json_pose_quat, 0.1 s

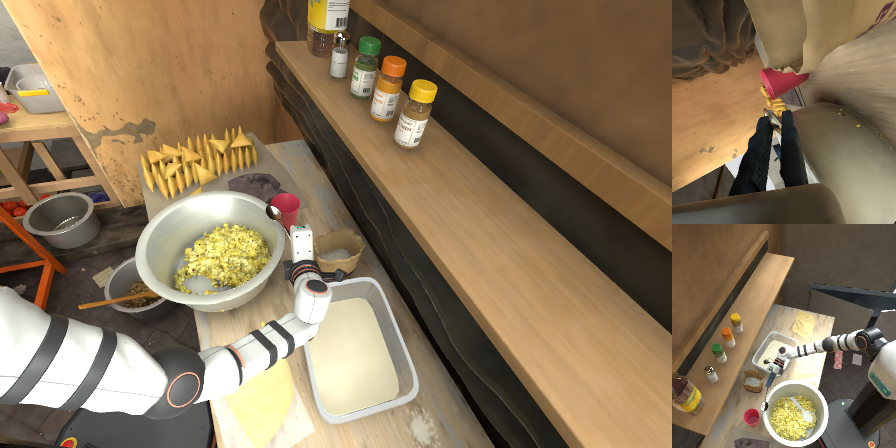R 509 -337 143, 75 52 -41, -33 -23 -91, 16. Camera 91 -519 775, 64 14 -76, 35 -93 12
{"arm": {"position": [0.509, -0.337, 0.143], "rotation": [0.483, -0.742, 0.390, -0.253], "gripper": 0.016}}

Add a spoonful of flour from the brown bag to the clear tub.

{"arm": {"position": [0.509, -0.337, 0.170], "rotation": [0.484, -0.742, 0.389, -0.253], "gripper": 0.000}}
